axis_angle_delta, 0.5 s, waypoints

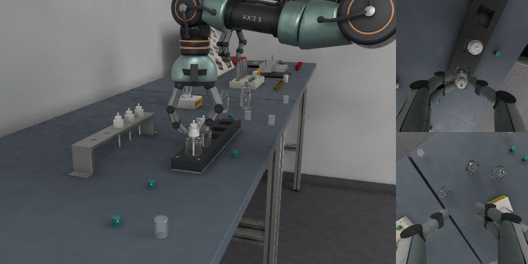R 557 -331 1013, 0 0 -100, 31 95 0, 45, tips 0 -32 145, 12 30 146, -12 30 147. L 394 279 933, 0 0 -100, -90 -44 0, 24, tips 0 21 146, 12 -20 146, -12 -20 146. Base. Camera 20 1018 1164, 43 -86 -28, -90 -44 0

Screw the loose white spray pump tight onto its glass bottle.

right position: 0.0 0.0 0.0; gripper: 4.5; thumb: 0.0 0.0 0.0; index: 0.0 -0.1 0.0; middle: 0.0 0.0 0.0
left position: 0.2 -0.1 0.1; rotation: 0.00 0.00 1.00 67.0; gripper: 2.5; thumb: 0.0 0.0 0.0; index: 0.0 0.0 0.0; middle: 0.0 0.1 0.0
base: 0.0 0.0 0.0
